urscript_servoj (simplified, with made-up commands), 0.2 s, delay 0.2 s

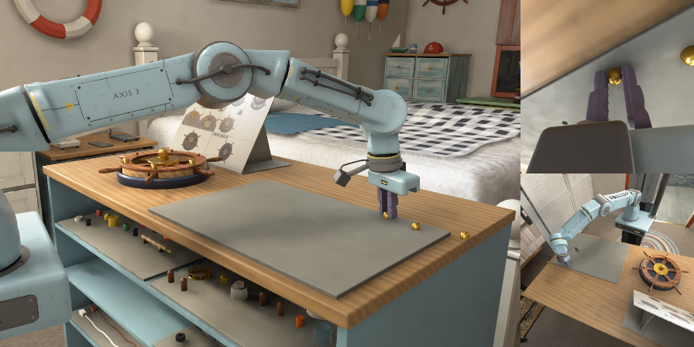R joints 6 71 -15 40 -4 74 -32, 785 -138 24, 13 -2 -99, -10 -100 1, 15. Torso joints 505. Base. Camera 95 -767 332, 51 82 -25, 85 -53 1
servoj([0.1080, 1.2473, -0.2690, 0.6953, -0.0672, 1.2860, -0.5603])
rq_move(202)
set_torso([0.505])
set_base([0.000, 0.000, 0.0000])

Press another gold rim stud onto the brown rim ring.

servoj([0.1066, 1.2393, -0.2710, 0.6909, -0.0726, 1.3012, -0.5634])
rq_move(255)
set_base([0.000, 0.000, -0.0003])
